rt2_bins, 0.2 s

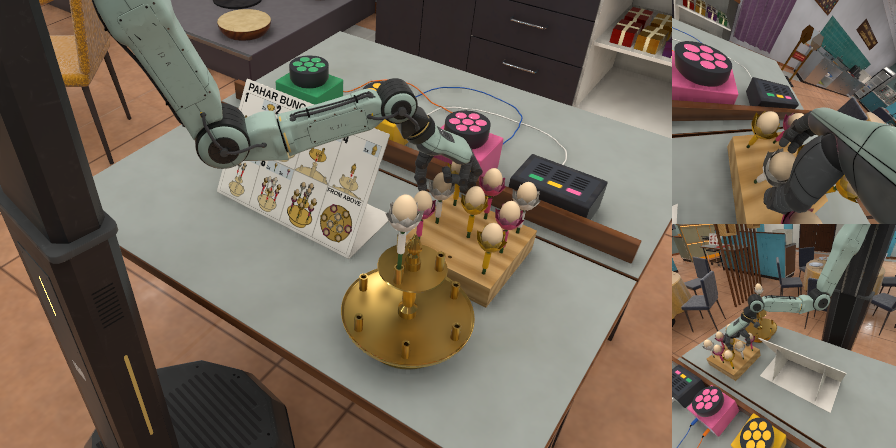R 596 -313 174, 0 0 -100, 80 -60 0, 70, tips 19 11 148, 31 101 150, 8 101 150, -13 49 80. Base. Camera -371 -978 1060, 52 54 -66, 72 -69 0

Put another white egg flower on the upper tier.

0 128 128 127 128 128 128 99 128 128 128 128 128 128 128 128 128 128 128 128 128 128 128
